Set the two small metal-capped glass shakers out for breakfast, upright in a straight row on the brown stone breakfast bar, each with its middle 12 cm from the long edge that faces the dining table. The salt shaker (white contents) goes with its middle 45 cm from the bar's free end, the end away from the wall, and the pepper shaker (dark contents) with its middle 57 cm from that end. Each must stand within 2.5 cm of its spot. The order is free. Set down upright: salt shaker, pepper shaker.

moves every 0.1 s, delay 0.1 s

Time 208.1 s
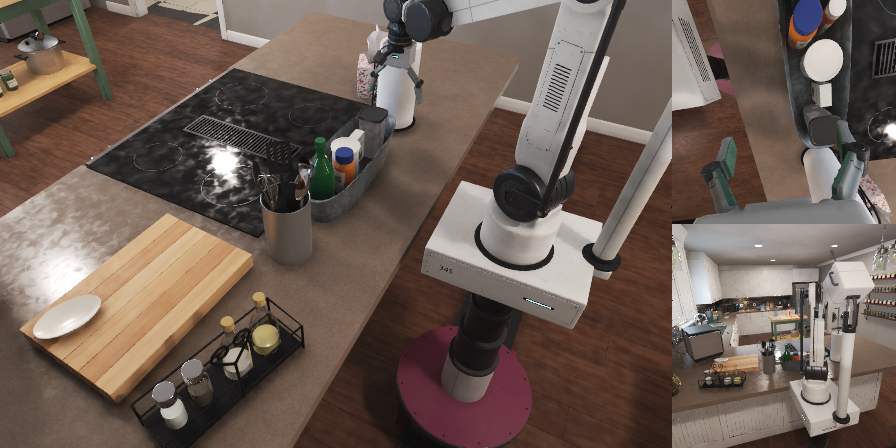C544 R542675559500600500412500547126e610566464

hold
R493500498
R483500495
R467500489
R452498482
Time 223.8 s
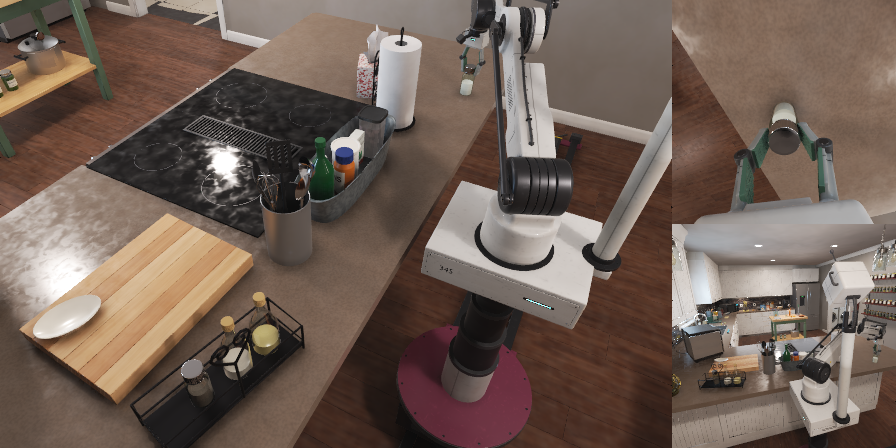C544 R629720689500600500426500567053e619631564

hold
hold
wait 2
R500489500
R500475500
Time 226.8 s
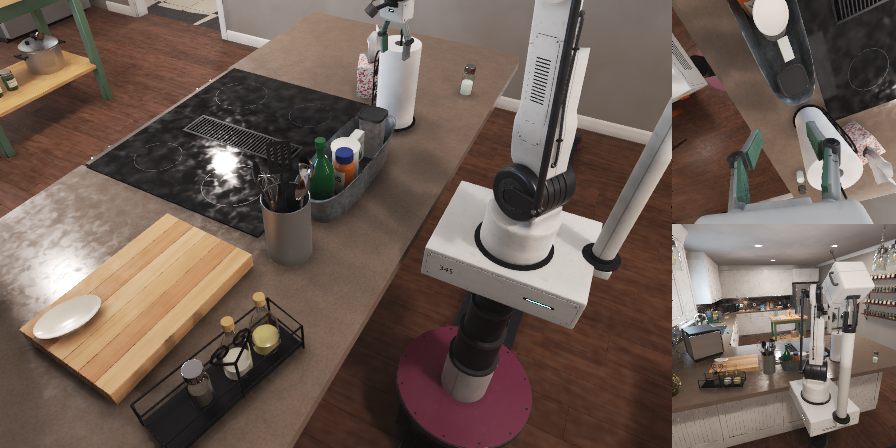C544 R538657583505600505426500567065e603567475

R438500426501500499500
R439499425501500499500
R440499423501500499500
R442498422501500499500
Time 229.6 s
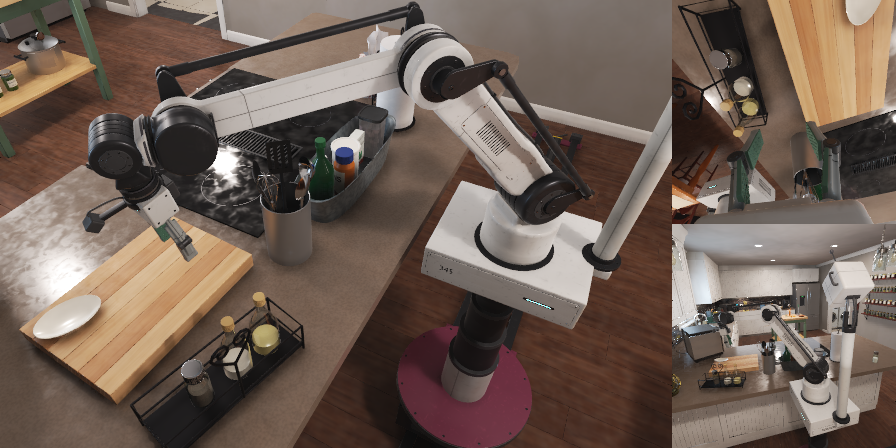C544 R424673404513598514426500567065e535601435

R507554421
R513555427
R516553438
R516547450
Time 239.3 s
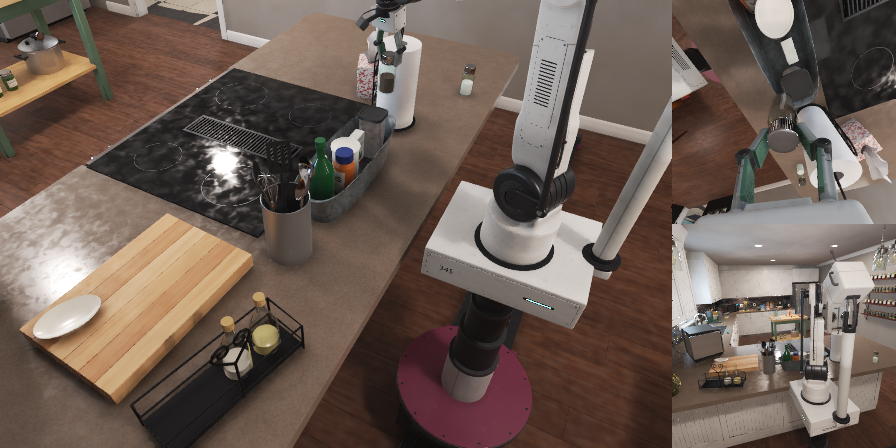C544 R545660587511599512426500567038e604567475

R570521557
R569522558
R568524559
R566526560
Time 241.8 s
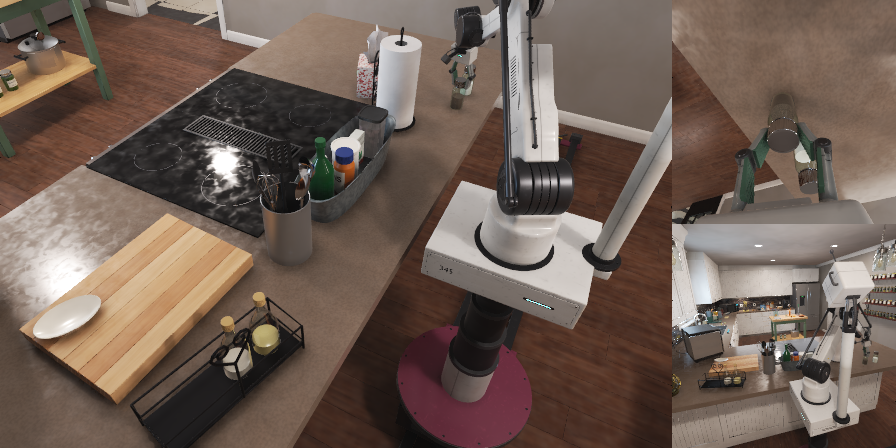C544 R616720663512598513426500567038e610601544

hold
hold
R500499500
hold
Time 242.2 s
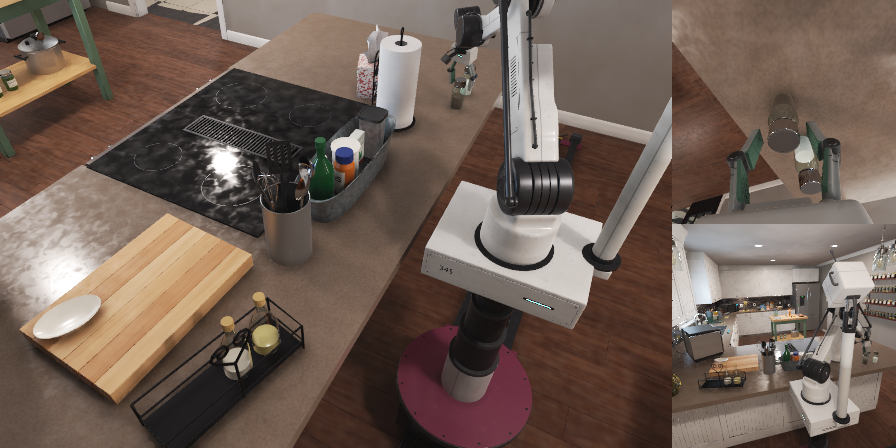C544 R616720663512598513426500567065e610601544

hold
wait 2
R500489500
R500477500500500500525
R500460498
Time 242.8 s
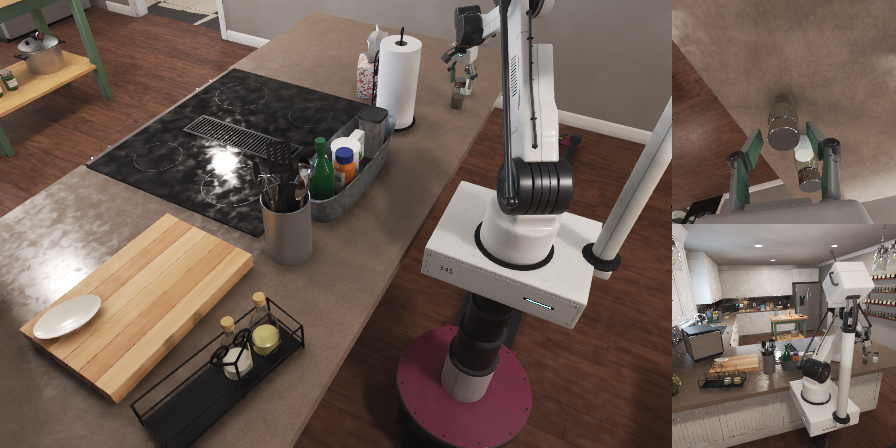C544 R616718663512598513426500567065e610601544

R501448496500500500540
R504439491500500500540
R507436485500500500539
R510438479
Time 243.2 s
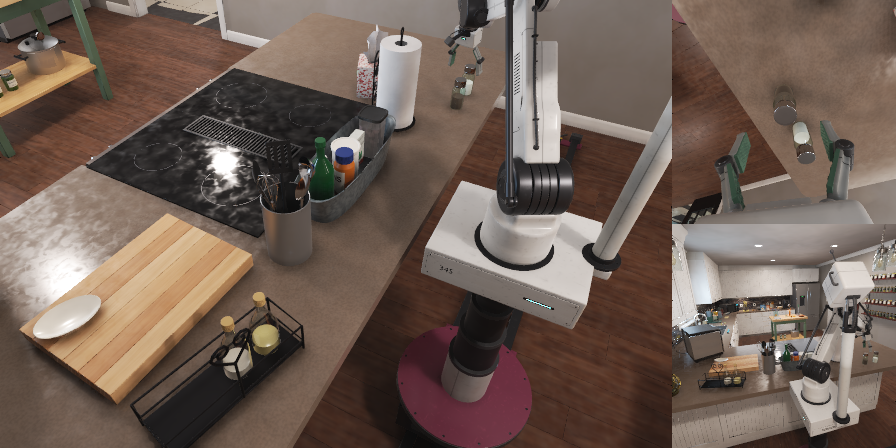C544 R616702661512598513426500567105e610595538

R512444475500500500512
R511455476
R510467479
R506480487
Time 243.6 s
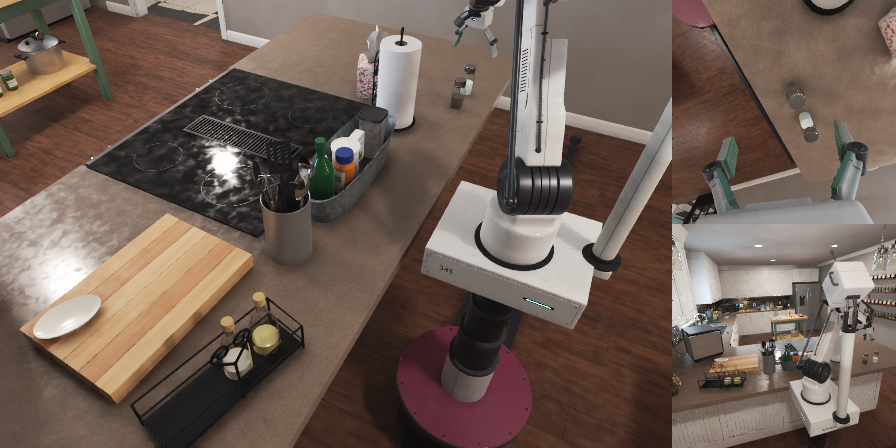C544 R620684654512598513426500567124e612586526

R503491493500500500500
hold
hold
hold
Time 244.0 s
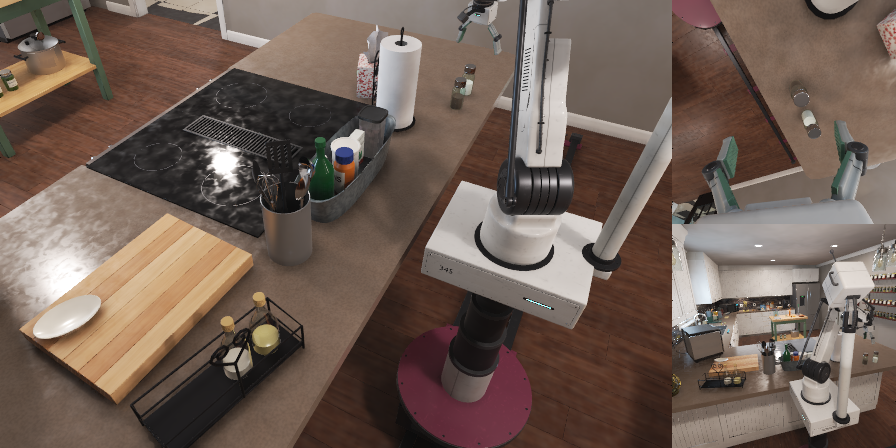C544 R621681651512598513426500567124e612583522

hold
hold
hold
hold
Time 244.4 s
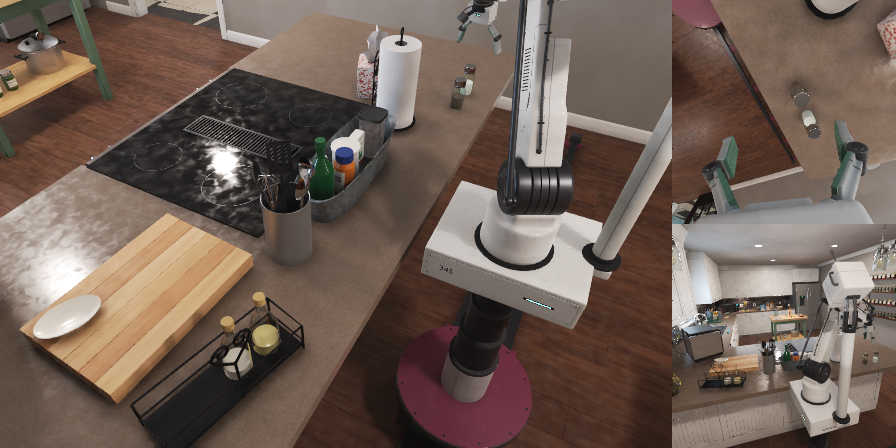C544 R621681651512598513426500567124e612583522

hold
hold
hold
hold
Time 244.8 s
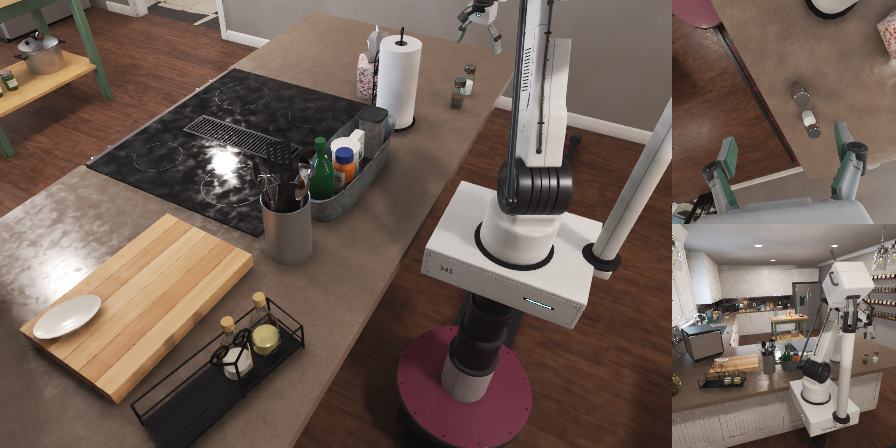C544 R621681651512598513426500567124e612583522

done
